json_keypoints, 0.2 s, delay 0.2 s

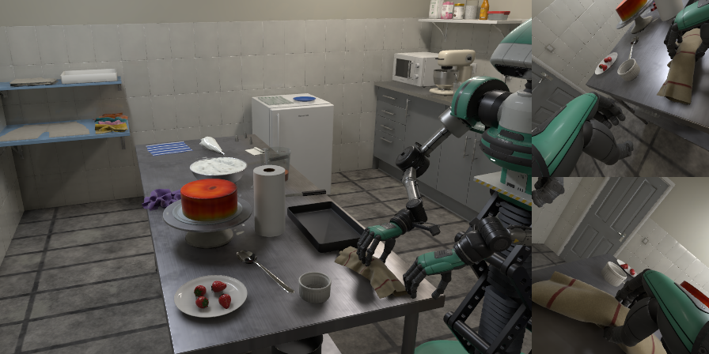R 546 3 885, 51 9 -86, 84 14 52, 36, tips 15 7 125, 21 58 126, 3 57 126, -12 59 121, -28 53 109. L 548 251 939, 11 -8 -99, -81 57 -14, 36, tips 15 -21 124, 21 -72 125, 4 -73 125, -12 -72 122, -28 -75 109. Base. Camera 1228 1047 1594, -31 -89 -34, -94 33 -1
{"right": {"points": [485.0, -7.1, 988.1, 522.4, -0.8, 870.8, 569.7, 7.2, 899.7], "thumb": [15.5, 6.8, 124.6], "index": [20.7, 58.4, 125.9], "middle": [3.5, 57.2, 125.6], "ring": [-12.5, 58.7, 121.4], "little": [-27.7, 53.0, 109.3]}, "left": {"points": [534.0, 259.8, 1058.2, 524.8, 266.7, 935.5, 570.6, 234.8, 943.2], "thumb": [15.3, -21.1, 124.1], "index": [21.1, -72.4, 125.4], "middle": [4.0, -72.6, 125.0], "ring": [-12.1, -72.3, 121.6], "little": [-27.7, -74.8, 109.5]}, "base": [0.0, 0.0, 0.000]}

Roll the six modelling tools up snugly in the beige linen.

{"right": {"points": [485.7, -7.5, 985.4, 533.4, 0.4, 874.5, 559.6, 4.8, 890.3], "thumb": [15.4, 19.5, 123.8], "index": [20.9, 47.4, 124.3], "middle": [4.1, 47.4, 124.3], "ring": [-12.3, 58.0, 121.3], "little": [-27.7, 49.0, 109.3]}, "left": {"points": [534.6, 259.8, 1057.8, 525.3, 266.7, 935.1, 571.1, 234.8, 942.8], "thumb": [15.4, -21.2, 124.1], "index": [21.4, -72.8, 125.6], "middle": [4.1, -72.7, 125.0], "ring": [-12.1, -72.4, 121.7], "little": [-27.7, -75.0, 109.5]}, "base": [0.1, 0.0, 0.000]}
